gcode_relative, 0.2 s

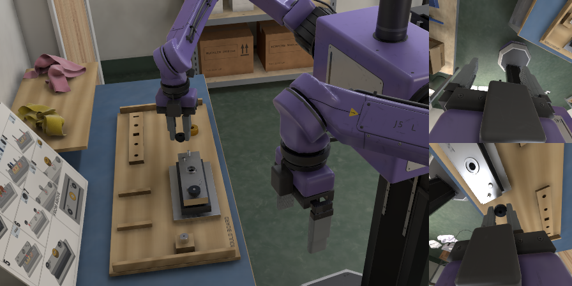R 446 -255 118, 0 0 -100, 88 -47 0, 27. L 401 286 269, 0 0 -100, 0 -100 0, 94. Base. Camera 707 806 837, -26 -78 -57, -94 35 -5

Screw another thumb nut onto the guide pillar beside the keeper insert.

T1 G91 G1 X-4.4 Y16.7 Z2.4 A-0.1 B-0.1 C15.4 S17.1
